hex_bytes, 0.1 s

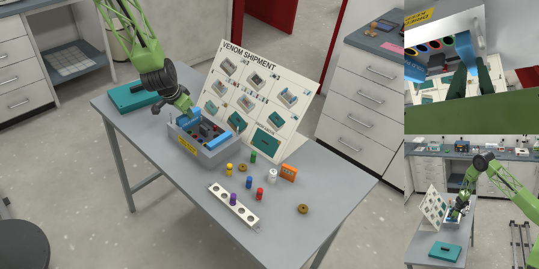R -52 732 886, 34 89 30, -67 0 75, 21. Base. Camera 818, -1 68 73, 100 1 0

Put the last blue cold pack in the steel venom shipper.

8107FF822800800800FEE800800800
